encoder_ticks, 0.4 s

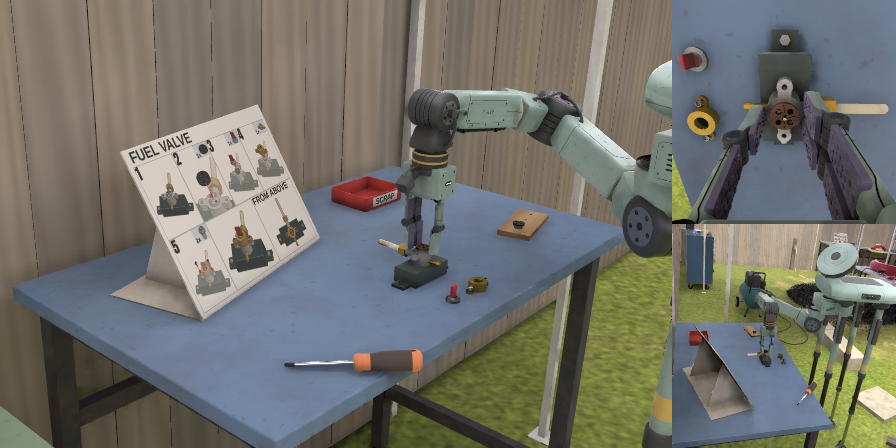R joints 24 106 -74 115 -69 97 -3, 557 246 74, 0 0 -100, 99 13 0, 35. Torso joints 585. Base. Camera -384 1311 631, 70 -63 -35, -66 -75 3
2325,3249,1210,3359,1266,3157,2014,35,585,0,0,2048

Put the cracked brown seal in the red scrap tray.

2325,3249,1210,3360,1266,3157,2014,0,585,0,0,2048
